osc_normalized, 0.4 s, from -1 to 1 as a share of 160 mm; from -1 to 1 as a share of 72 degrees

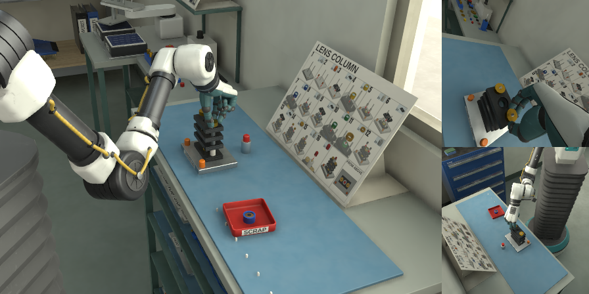R 538 -344 1009, 1 1 -100, 97 -23 0, 18, tips 11 29 124, 25 63 125, 6 62 125, -9 40 58, -21 40 53. Base. Camera -526 -709 1593, 82 27 -51, 31 -95 1

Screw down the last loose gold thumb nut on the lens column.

[-0.005, 0.002, 0.002, -0.002, -0.001, -0.657, 0.92, 0.009, 0.004, -0.001, 0.000, -0.008, -0.004, 0.000, 0.000, 0.000, -0.002, 0.008, -0.007, -0.002, 0.007, -0.007, 0.000, 0.000, 0.000]
